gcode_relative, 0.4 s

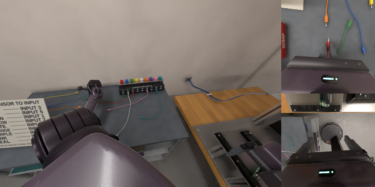R 325 -157 1118, 0 0 -100, -56 -83 0, 110. L 208 689 863, -30 32 -90, 69 72 3, 11. Base. Head 42 45. Camera 114 57 1464, 52 47 -71, 67 -74 0

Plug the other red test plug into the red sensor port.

T1 G91 G1 X-0.1 Y-0.3 Z0.0
T2 G91 G1 X30.1 Y-34.8 Z44.1 A7.3 B1.1 C-10.6 S0.0
